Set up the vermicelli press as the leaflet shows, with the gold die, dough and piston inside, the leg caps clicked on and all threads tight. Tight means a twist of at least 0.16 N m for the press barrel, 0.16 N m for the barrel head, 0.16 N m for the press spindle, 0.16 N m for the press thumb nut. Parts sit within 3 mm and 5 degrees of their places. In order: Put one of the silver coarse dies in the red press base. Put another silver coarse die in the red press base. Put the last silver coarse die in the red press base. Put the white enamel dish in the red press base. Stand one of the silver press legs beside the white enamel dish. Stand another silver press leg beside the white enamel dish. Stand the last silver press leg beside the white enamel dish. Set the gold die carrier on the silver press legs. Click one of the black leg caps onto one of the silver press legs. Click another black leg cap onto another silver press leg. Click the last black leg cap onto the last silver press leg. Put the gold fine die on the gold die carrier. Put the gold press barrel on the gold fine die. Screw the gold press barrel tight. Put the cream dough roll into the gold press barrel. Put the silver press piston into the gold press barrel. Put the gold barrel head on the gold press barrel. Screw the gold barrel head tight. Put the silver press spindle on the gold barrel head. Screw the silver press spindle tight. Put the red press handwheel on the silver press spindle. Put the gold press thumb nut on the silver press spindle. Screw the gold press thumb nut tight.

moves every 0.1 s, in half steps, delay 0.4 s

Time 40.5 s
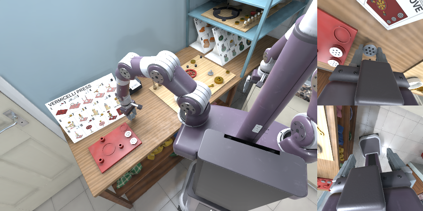C553 R609682398500600500591500458094e608566360 L433729405500600500552500585041e462610387

hold
hold
L493496489
L478494476500498500500
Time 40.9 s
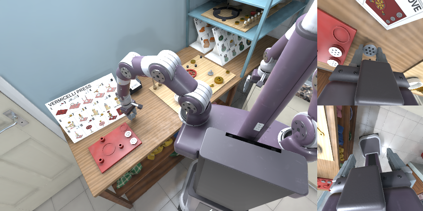C553 R608681398501600501591500458094e608566360 L432729405500600500552499585041e462611387

L462492460500496500500
L451492447500494500500
L448494442500494502500
L452498445498496502500
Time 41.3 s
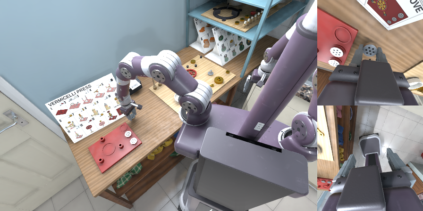C553 R609682398500600500591500458094e608566360 L430728403500600500552500586041e461611385

L466506460
L482512476
L493508489500498502500
hold
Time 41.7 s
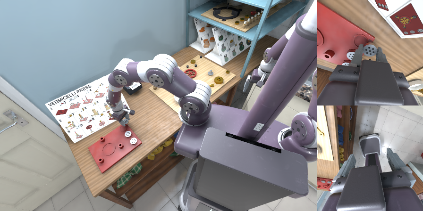C553 R608681398500600500591500458094e608566360 L419728391500600500548500587041e455613377

L502498500500500500500
hold
hold
hold
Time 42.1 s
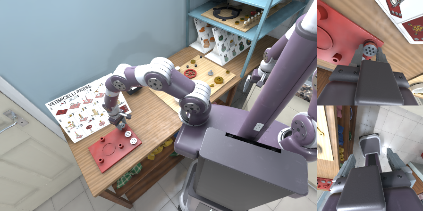C553 R608681398500600500591500458094e608566360 L416730388500600500548500588041e454615375

L500502498
L502506496500500498500
L502506496
L502506498
L502508498500500498500
L502508498
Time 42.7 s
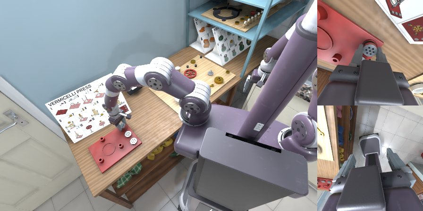C553 R608681398500600500591500458094e608566360 L416731388501600500548500588041e453616375

L502508498
L502506498
L502506498
L502506498
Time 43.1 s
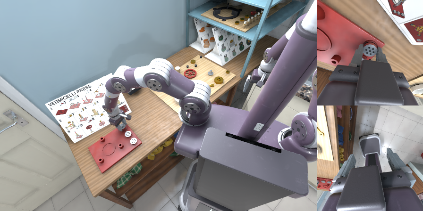C553 R608681398500600500591500458094e608566360 L416733388502600500548499588041e453618375

L502504498
hold
hold
L500498500500500500500
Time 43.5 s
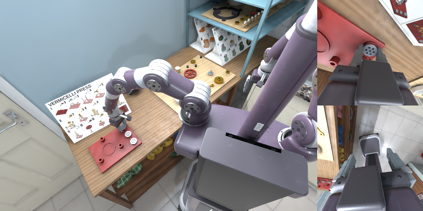C553 R608681398500600500591500458094e608566360 L416734388502600500548499588041e453620375

hold
hold
hold
hold
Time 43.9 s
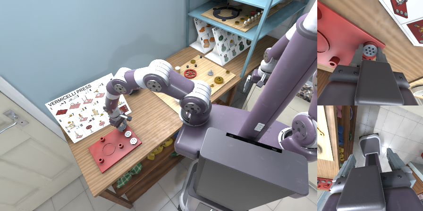C553 R608681398500600500591500458094e608566360 L416734388502600500548500588041e453620375

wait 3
L502498498500500500514
L502500498500500500512
L502502498
hold
hold
L502486498
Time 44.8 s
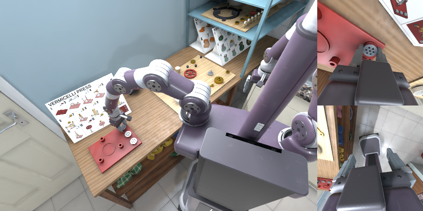C553 R608681398500600500591500458094e608566360 L416734388502600500548500588054e453620375

L504472500500500500503
L519462508500504500500
L542460519500510500493
L563466531500514500500
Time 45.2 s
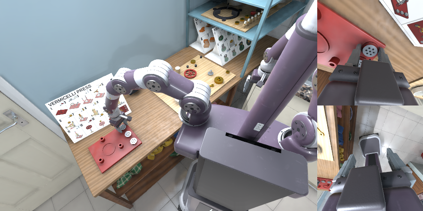C553 R608681398500600500591500458094e608566360 L416734388502600500548499588053e453619375

L582478541500518500490
L592488546500520498500
L595492548500520498500
L595494548500520498500
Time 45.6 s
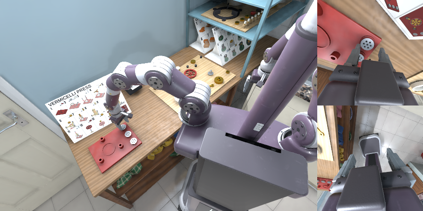C553 R608681398501600500591500458094e608566360 L422727391501600500552500585056e457609378

L594494546502522498495
L596496546502522498500
L596496546500520500500
L594494546500520500500
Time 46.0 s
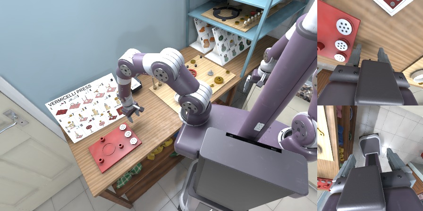C553 R608681398501600500591500458094e608566360 L442725401501600499564500577046e467603388

L596494546502520498495
L595494548502520498500
L596496546500520498500
L596496546500522498500
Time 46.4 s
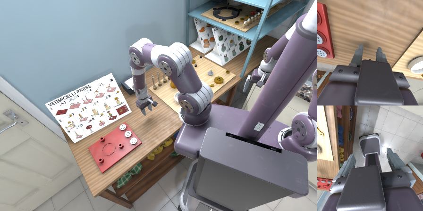C553 R608681398501600500591500458094e608566360 L462724411500600499575501566041e479600397

L596494546502522498495
L595494548502520498500
L596494546500520498497
L596494546500520498500
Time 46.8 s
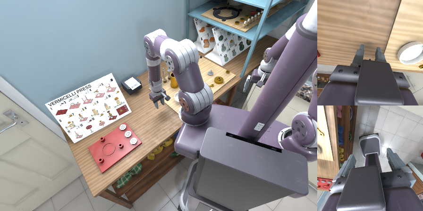C553 R608681398500600500591500458094e608566360 L482723421500600499584501554036e494598406

L596494546502520498500
L594498546502520498500
L590504544502520498500
L571512536502516498500
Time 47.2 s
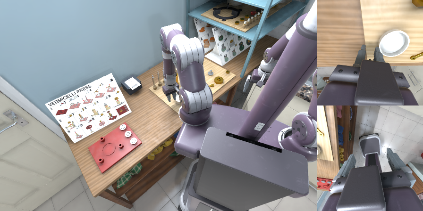C553 R608681398500600500591500458094e608566360 L505722433499600499592501538028e510598412

L544518521500508498503
L521516508
L508506501502500498496
L502500498
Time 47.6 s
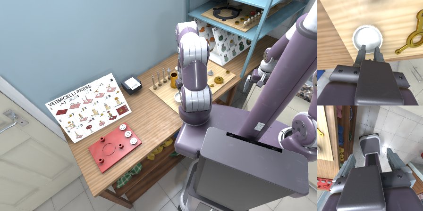C553 R609681398500600500591500458094e607566360 L522722441499600499596501526028e523601416

hold
hold
hold
L500508498
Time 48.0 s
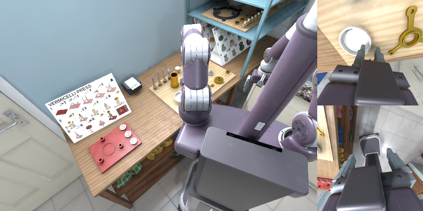C553 R608681398500600500591500458094e607566360 L526725443500600500597500525027e525603417

L500520498500502500500
L500528496
L500532498
L500526498
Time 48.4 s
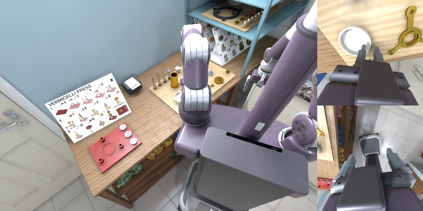C553 R609681398500600500591500458094e607566360 L526726443500600500597500525027e525604417

L502518498
hold
L500500498
hold
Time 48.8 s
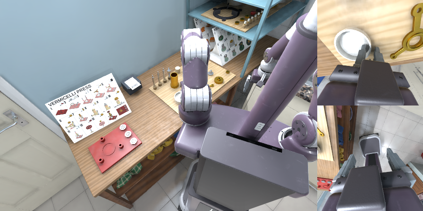C553 R608681398500600500591500458094e608566360 L526733443500600499597500524027e525610419

L500498498500500500473
hold
hold
hold
